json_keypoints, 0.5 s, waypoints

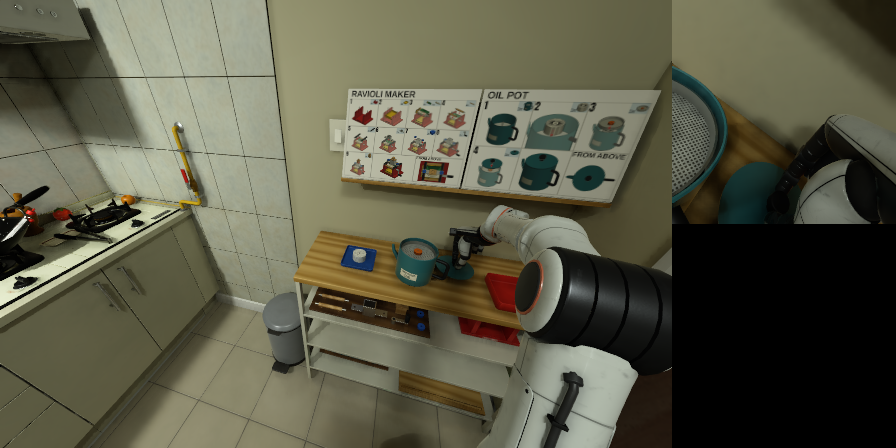R 746 -156 853, 3 1 -100, 100 -4 3, 10, tips 21 45 176, 23 87 178, 9 64 88, -14 61 80, -31 59 72. Camera 30 172 1419, 83 16 -53, 19 -98 0
{"arm": {"points": [742.3, -156.7, 972.9, 730.9, -155.1, 852.5, 760.7, -156.4, 853.4], "thumb": [21.1, 44.8, 176.4], "index": [22.5, 87.4, 178.1], "middle": [9.4, 64.4, 88.5], "ring": [-14.1, 60.8, 79.5], "little": [-31.4, 59.4, 72.0]}}

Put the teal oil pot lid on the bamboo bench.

{"arm": {"points": [741.8, -154.2, 959.0, 728.8, -152.9, 838.5, 763.7, -154.4, 839.8], "thumb": [21.1, 41.8, 176.6], "index": [22.1, 90.5, 178.4], "middle": [9.4, 64.5, 88.4], "ring": [-14.7, 60.4, 80.2], "little": [-30.3, 59.3, 72.7]}}
